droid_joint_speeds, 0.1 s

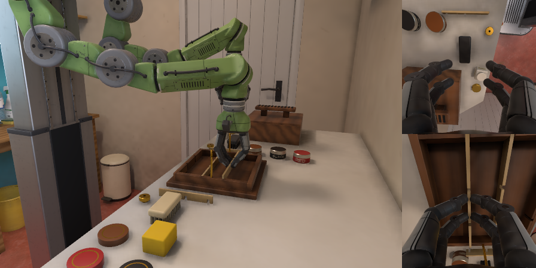R joints -22 17 43 35 141 117 -20, 565 2 47, 0 0 -100, -100 -6 0, 0, tips 19 -7 146, 18 9 146, -18 9 146, -18 -8 146. L joints 14 -16 81 52 70 -159 59, 479 300 174, 0 0 -100, -100 -6 0, 55, tips 18 36 147, 18 -36 146, -18 -36 146, -18 35 147. Torso joints 835. Base. Camera 763 -740 333, -36 90 -26, 93 37 0

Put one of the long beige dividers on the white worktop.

[0.00, 0.00, 0.06, 0.00, -0.04, 0.08, -0.05, 1.00, 0.000, 0.000, 0.000, 0.000, 0.000, 0.000, 0.000, 0.000, 0.000, 0.000, 0.000, 0.000, 0.00, 0.00, 0.00, 0.00, 0.00, 0.00, 0.00, 0.56, 0.000, 0.000, 0.000, 0.000, 0.000, 0.000, 0.000, 0.000, 0.000, 0.000, 0.000, 0.000, 0.000, 0.000, 0.000, 0.00]
